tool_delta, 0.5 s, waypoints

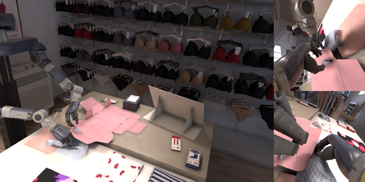R -354 807 950, 28 95 16, 86 -18 -49, 0, tips 16 37 125, 26 52 125, 8 51 126, -10 43 56, -22 42 51. L -359 747 1062, 35 87 -33, 33 22 92, 37, tips 15 -21 125, 23 -72 125, 6 -72 126, -10 -40 66, -22 -39 60. Base. Camera 820, 3 41 91, 100 -7 0

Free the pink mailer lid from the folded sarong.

R500500500500500500500t503532485i494486494m496483491r500500500l501500500 L502502536500500500498t500499500i500501500m500501500l500500499 B500500500
